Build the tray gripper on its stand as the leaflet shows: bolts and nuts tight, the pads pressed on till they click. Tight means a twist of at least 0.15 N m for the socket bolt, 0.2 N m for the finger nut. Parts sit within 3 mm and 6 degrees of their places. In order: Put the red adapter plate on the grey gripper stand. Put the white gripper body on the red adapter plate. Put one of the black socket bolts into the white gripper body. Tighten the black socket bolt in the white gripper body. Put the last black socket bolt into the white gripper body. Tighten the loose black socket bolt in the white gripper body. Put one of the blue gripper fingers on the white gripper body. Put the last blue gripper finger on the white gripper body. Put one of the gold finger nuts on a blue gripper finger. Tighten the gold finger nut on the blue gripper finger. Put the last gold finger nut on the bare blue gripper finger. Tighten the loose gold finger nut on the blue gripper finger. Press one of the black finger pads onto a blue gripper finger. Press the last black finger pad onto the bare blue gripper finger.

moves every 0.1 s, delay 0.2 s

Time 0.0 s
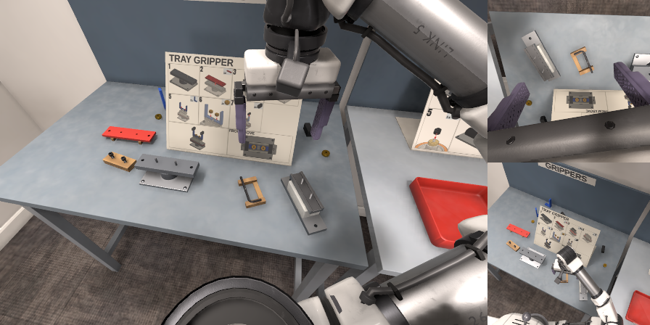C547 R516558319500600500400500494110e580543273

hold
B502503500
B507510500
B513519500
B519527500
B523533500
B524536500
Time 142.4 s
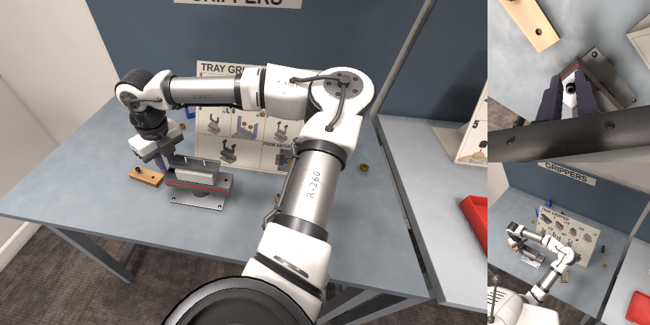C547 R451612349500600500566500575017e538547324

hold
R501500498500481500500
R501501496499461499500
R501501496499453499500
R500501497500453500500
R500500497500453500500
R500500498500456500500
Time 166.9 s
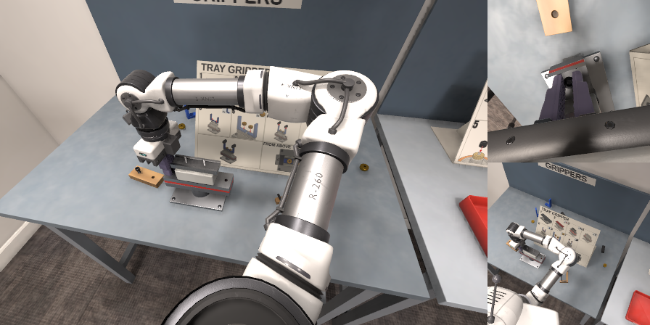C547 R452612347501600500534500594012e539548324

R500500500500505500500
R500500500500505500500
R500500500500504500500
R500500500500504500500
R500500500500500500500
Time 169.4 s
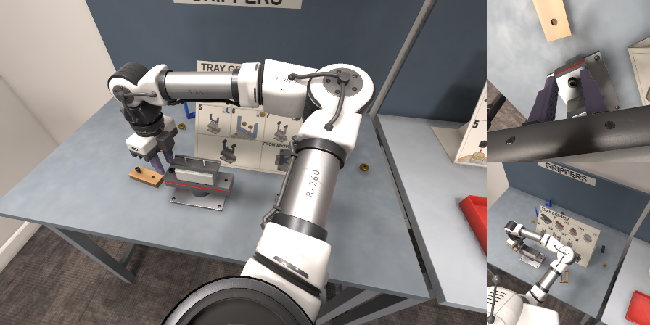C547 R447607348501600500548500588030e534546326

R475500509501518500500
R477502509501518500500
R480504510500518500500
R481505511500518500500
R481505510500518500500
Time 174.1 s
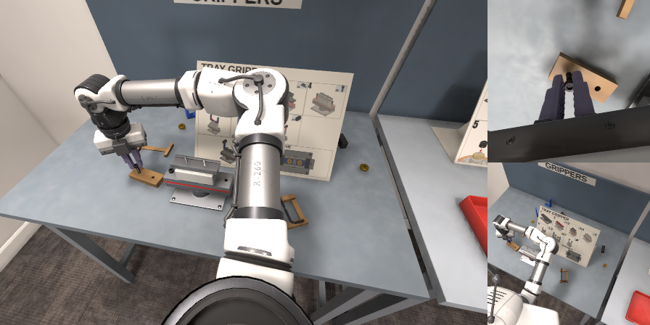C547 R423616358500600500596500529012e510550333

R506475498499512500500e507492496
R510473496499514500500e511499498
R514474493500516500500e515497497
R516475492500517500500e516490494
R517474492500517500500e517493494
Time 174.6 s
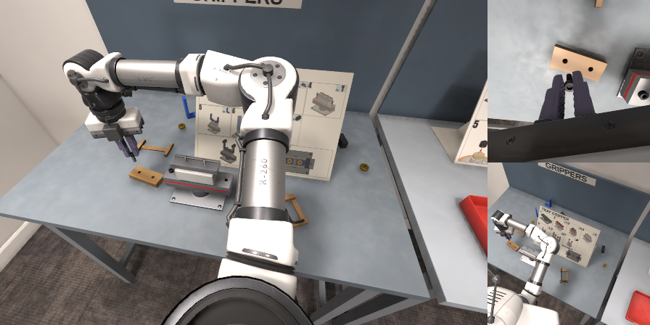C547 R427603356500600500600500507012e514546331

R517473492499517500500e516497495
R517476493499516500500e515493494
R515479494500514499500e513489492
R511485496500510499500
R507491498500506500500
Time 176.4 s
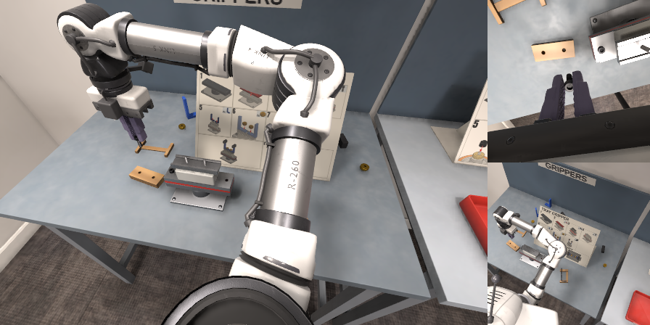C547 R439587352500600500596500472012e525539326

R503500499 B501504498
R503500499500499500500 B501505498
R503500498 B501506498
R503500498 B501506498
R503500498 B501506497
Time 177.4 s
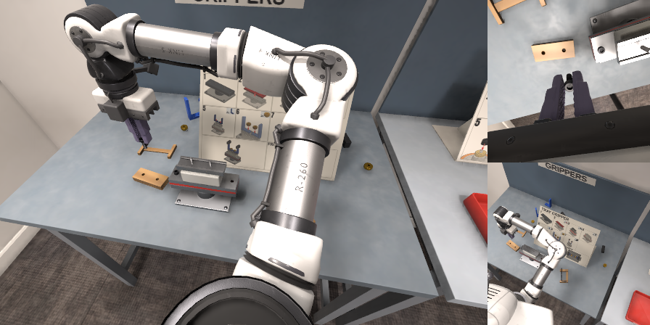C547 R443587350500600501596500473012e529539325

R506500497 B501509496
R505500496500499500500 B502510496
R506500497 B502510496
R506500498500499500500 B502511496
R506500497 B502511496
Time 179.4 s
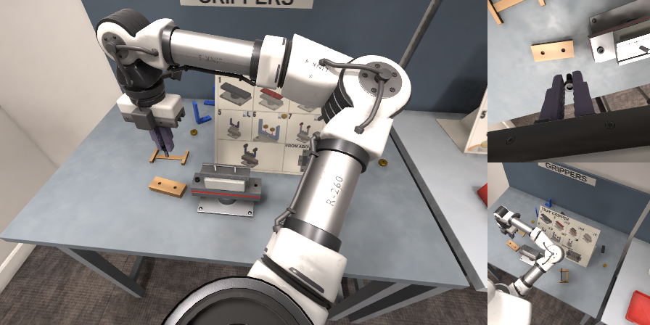C547 R458587342500600500598500480012e544540318

R510500496500499500500 B503516494
R510500496500499500500 B504517493
R509500496 B504517493
R510500496500499500500 B503517493
R511500496500498500500 B503517493
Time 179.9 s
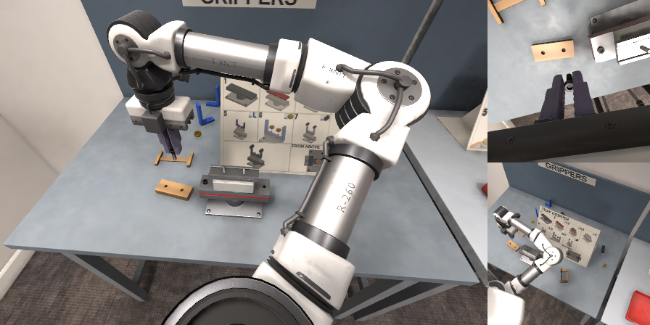C547 R463587340500600500598500483012e550541315

R511500496 B503517493
R510500496500499500500 B504517493
R510500496500498500500 B504517493
R511500496 B503518493
R511500496 B503518493
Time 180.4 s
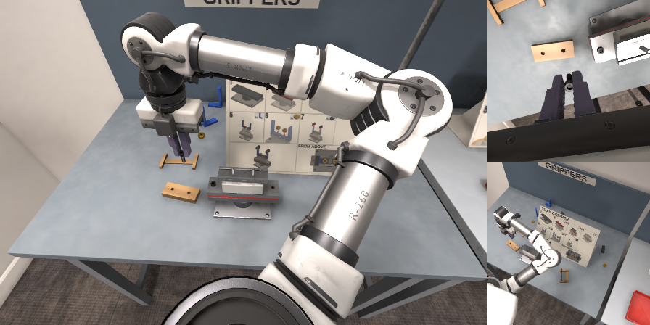C547 R469587338500600500599501486012e555542312

R510500496500499499500 B503518493
R510500497500498500500 B504517493
R511500497499498500500 B504518493
R511500496 B504518493
R511500496500499500500 B503518493
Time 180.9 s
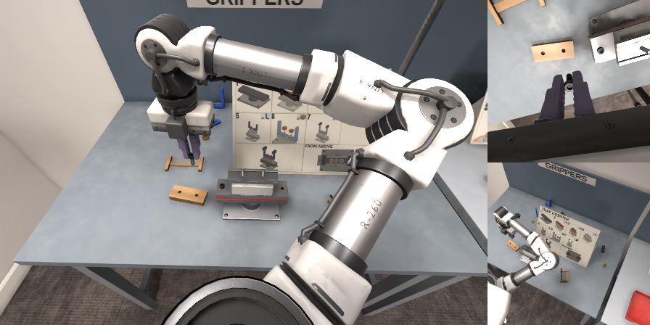C547 R475587336500600500599500488012e559544308

R511500496500498500500 B503518493
R511500497 B503518493
R510500497500499500500 B504517493
R511500497500498500500 B504517493
R512500497e509507494 B504518493
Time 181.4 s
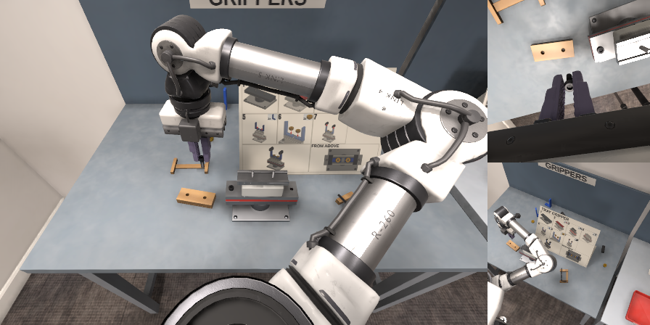C547 R481587334500600500600500491012e564545304

R511500497500499500500 B503518493
R510500497500499499500 B503517493
R510500497500498499500 B503517494
R511500497 B504517494
R511500497500499500500 B504517493
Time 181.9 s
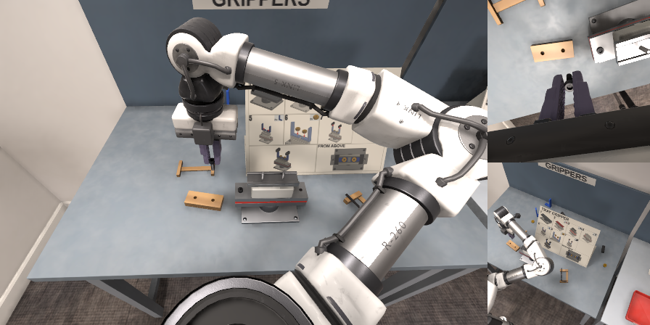C547 R486587332500600500600500494012e568548301

R510500497500499500500 B503517493
R511500497500499500500 B503517493
R510500497500498500500 B503517494
R510500498 B503516494
R510500498500499500500 B503516494
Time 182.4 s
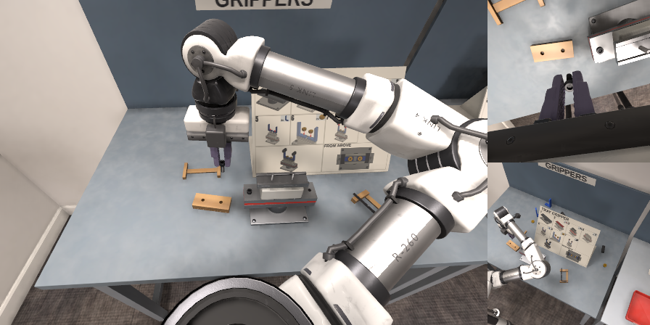C547 R492587331500600500600500496012e573550296

R510500497500499500500 B503516493
R509500498 B503515493
R509500498500499500500 B503515494
R510500498500498500500 B503515495
R509500498 B503515494
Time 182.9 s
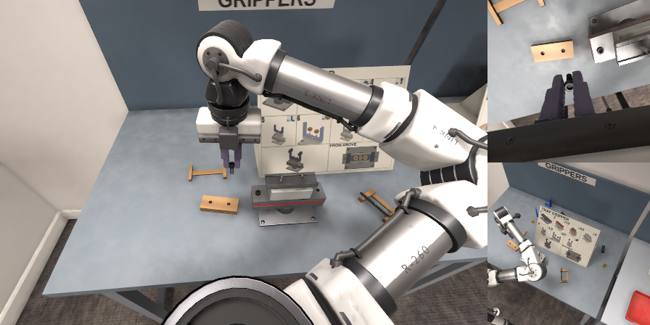C547 R497587330500600500600500498012e576552292

R508500498 B503514494
R509500498500499500500 B503514494
R509500498 B503514495
R508500498500499500500 B503513495
R508500498 B502513495
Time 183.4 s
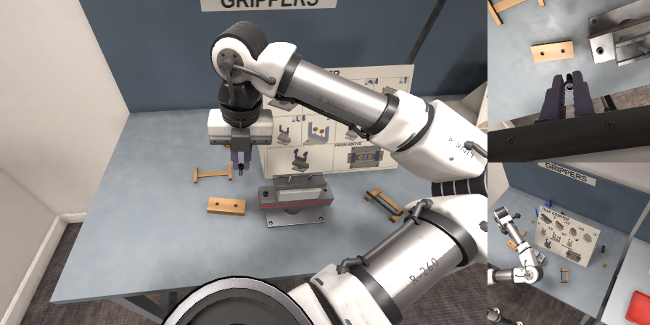C547 R501587329500600500600500500012e578554288

R509500499500499500500 B502513495
R508500498 B502512495
R507500499500499500500 B503511495
R507500499 B503511496
R507500499500499500500 B502511496
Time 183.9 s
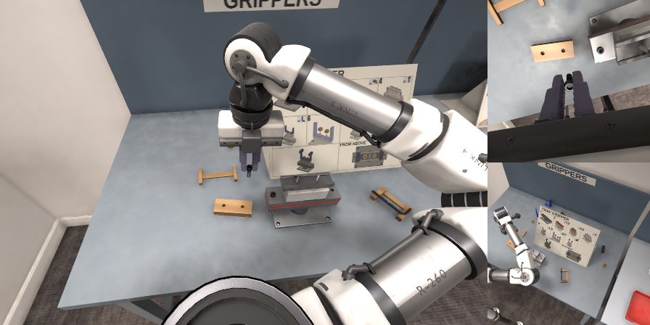C547 R505587328500600500600500502012e580556284

R506500498 B502511496
R506499498500499500500 B502510496
R507500499 B502510496
R506500500499499500500 B502509496
R505500499 B501509496
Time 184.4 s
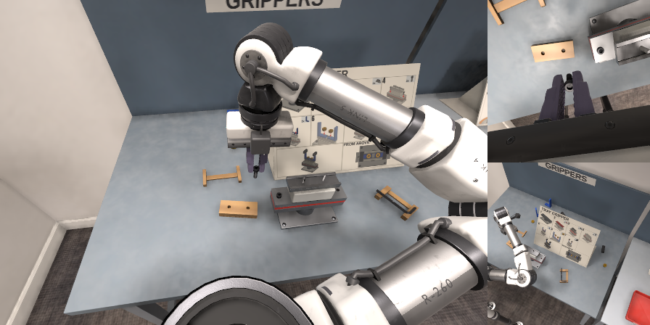C547 R509587327499600500600500503012e582558281

R505500499 B501508497
R505500499501499500500 B501508497
R505500499 B502507497
R504500500 B502507497
R504500500 B501506498
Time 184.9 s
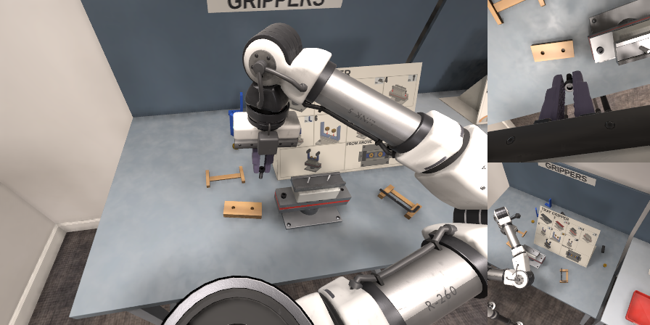C547 R512587326500600500600500505012e583559279

R504500500 B501506498
R504500499 B501505498
R503500499500499500500 B501505498
R503500500 B501504498
B501504498
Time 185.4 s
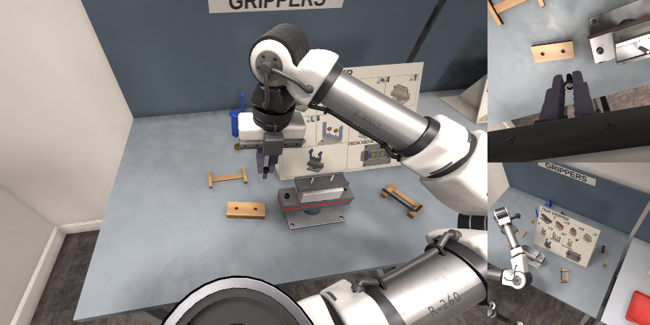C547 R514587326499600500600500506012e584560278

R502500500 B501503499
R502500499 B500503499
hold
B500502499
R501500500
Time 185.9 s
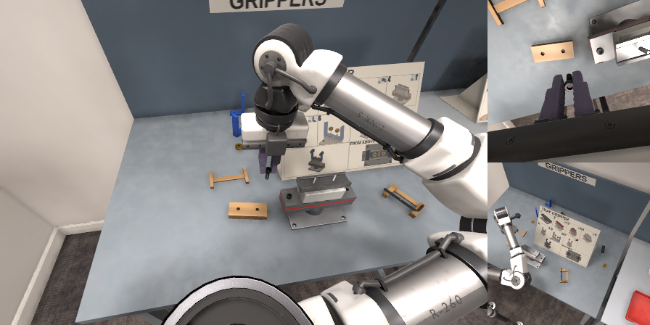C547 R515587326500600500600500506012e584560277

hold
hold
hold
R502500500500502500500e501495495
R506500501500505500500e502489488
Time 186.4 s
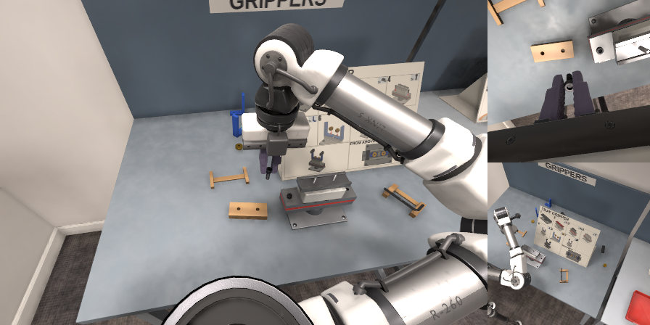C547 R515587326499600500600500505012e584560277

R512499501500509500500e502482480
R516499502500513500500e502479475
R520499502500515500500e502478471
R523499502500517500500e502485474
R524499502500518500500e502492478
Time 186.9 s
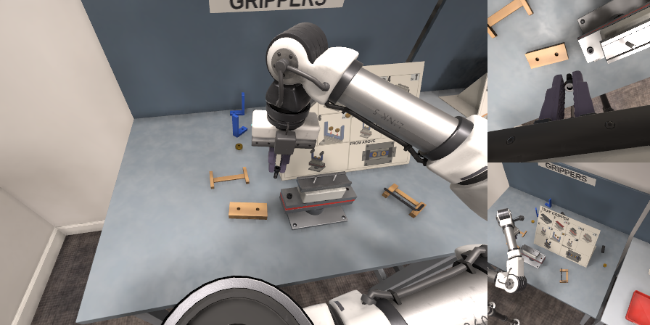C547 R521587327500600500599500487012e585551266

R524499503500518500500e502497482
R524499503500518500500
R523499502500518499500
R523500502500518499500
R522500503500518500500
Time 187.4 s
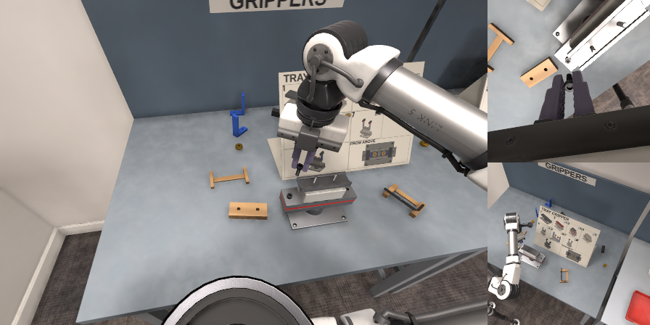C547 R535586328500600500588500452012e586549256

R522500503500518500500
R523499503500518500500
R523499502500518500500
R523499502500518499500
R522499502500518499500
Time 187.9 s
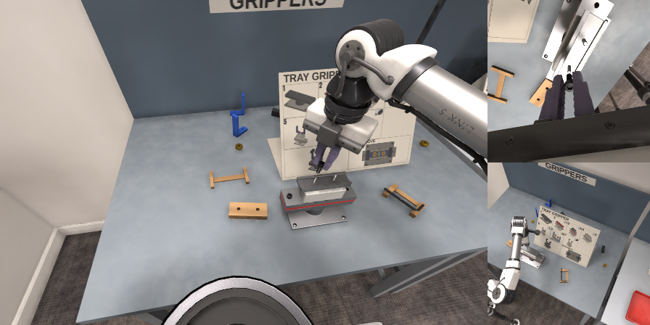C547 R546586329499600500570500428012e586547250

R522499502500518500500
R522499502500518500500
R523500502500518500500
R524502503500518500500
R525504503500517500500
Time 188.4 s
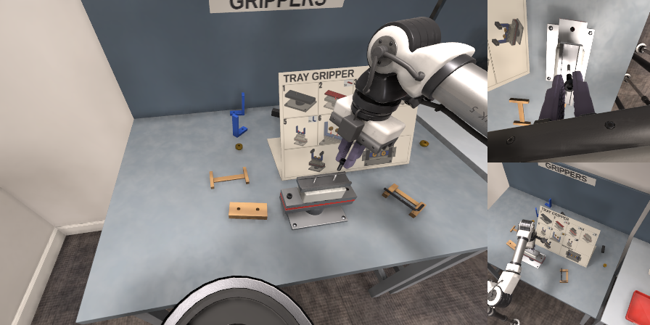C547 R558586330500600500542500409012e585544245

R522507504500515499500
R519510504500513499500
R513514502500509500500
R508518500500506500500
R503520500
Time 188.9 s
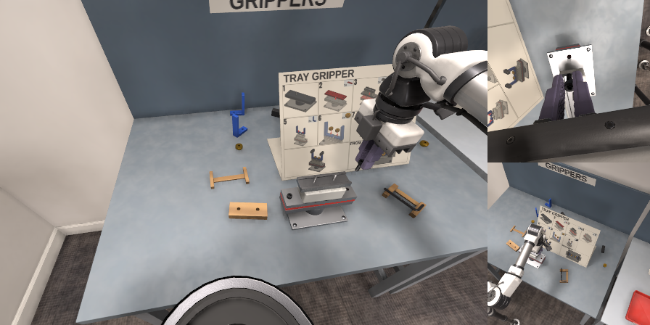C547 R569591332500600500516500401012e585545244

R500521500
R499520500
R500518500e504513500
R500513500e503510500
R499509500
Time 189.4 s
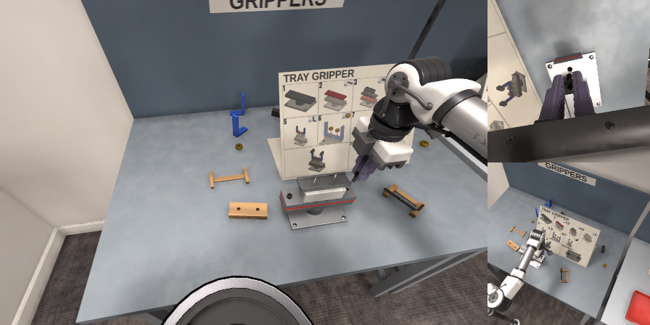C547 R570601332500600500515500401012e587550243

R499504500
hold
hold
R500501500
R500503500
R499504500
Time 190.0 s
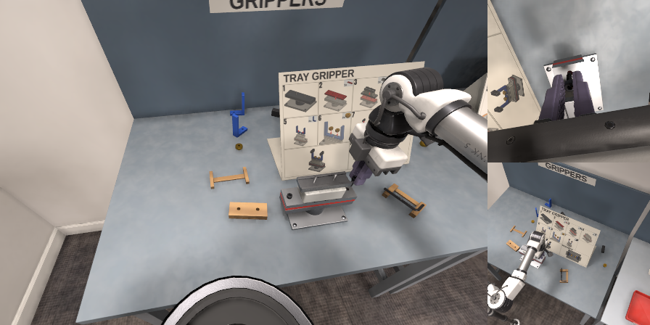C547 R569604332500600500515500401012e587551243

R499504500
R499504500
R499503500
R500503500
R500502500
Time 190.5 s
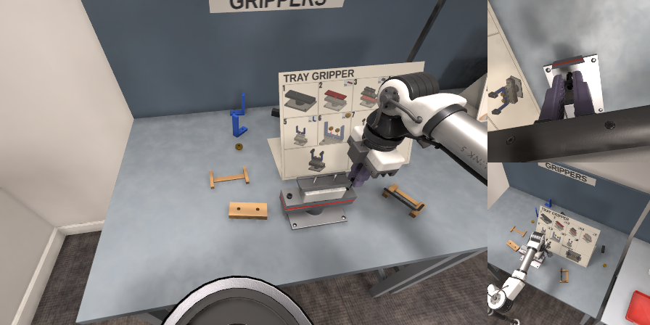C547 R569605332500600500515500401012e587552244

R500502499
R500503499
R500503500
R500503500
R500504500
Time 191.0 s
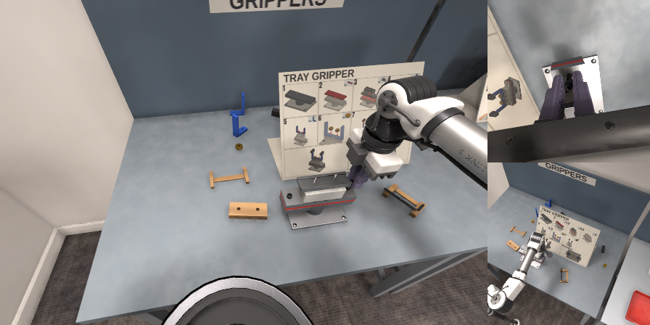C547 R569607332500600500515500401012e587553243

R500504500
R500504500
R500504500
R500504500
R500504500
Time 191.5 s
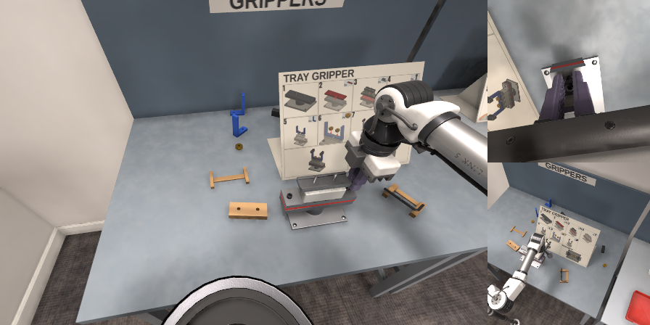C547 R569609332500600500515500401012e588554243

R500505501
R500505501
R500504500
R500504500
R501504499
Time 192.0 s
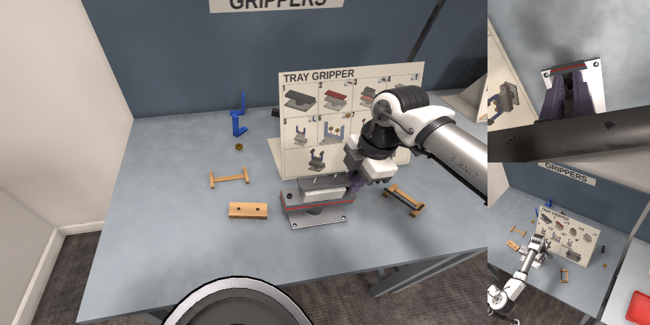C547 R569611332500600500515500401012e588555244

R501503499
R500500500
hold
hold
R501500500
hold
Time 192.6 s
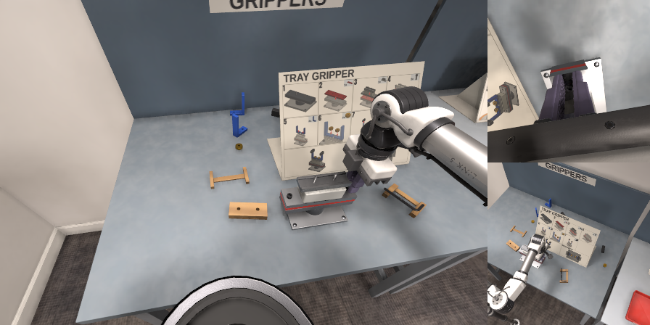C547 R569612332500600500515500401012e588555244

hold
R501501499
R500502499500501500500
R500502498500507500500
R500502498500513500500
R500502497500517500500
R500502498499517500500
R500502498499517500500
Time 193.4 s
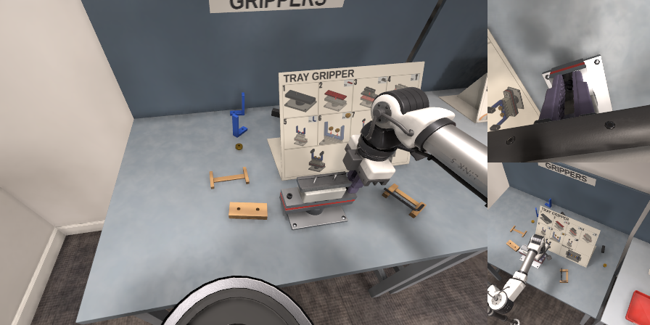C547 R569612332500600501499501400012e588554243

R500502498499517500500
R500502498500518500500
R499502498500516500500
R500502498499510500500
R500502499499504500500
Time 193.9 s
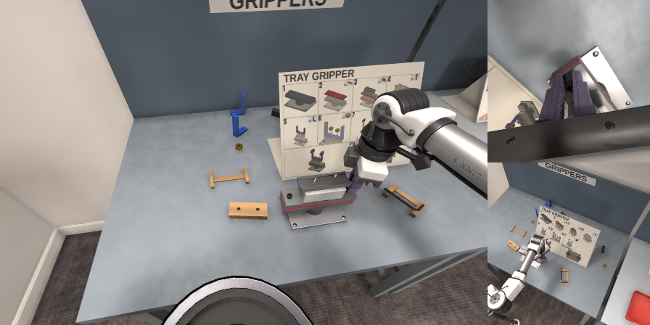C547 R569612331500600501469501405012e587551242

hold
hold
R500500500500500500500
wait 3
R500500500500500500514
R500500500500500500505
hold
hold
